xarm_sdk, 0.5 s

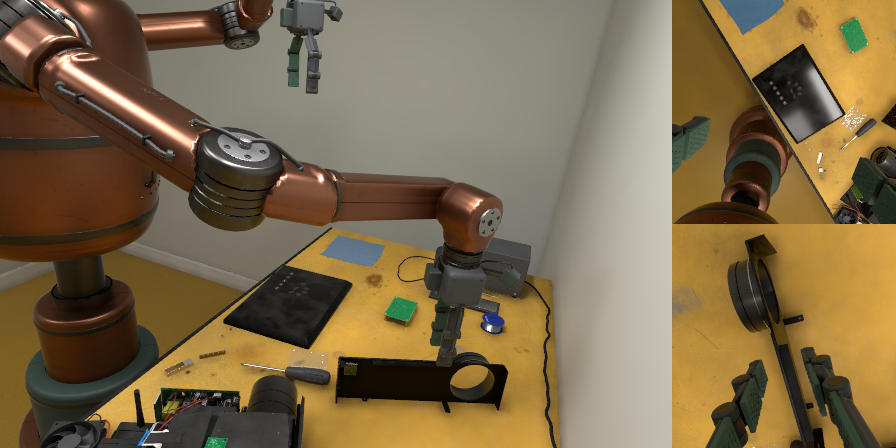R 654 -502 136, 3 6 -100, -33 -94 -7, 40. L 510 -34 529, 0 0 -100, 0 -100 0, 138. Camera 221 -1013 617, 35 86 -38, 93 -35 7
right.set_servo_cartesian([653.7, -502.0, 136.4, -176.1, -0.6, -19.6])
right.set_gripper_position(247)
left.set_servo_cartesian([509.5, -33.6, 529.4, -180.0, 0.1, 0.0])
left.set_gripper_position(850)

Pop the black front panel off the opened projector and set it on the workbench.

right.set_servo_cartesian([624.4, -479.9, 193.3, -175.9, -0.2, -19.6])
left.set_servo_cartesian([509.1, -33.6, 529.2, -179.9, 0.0, 0.0])
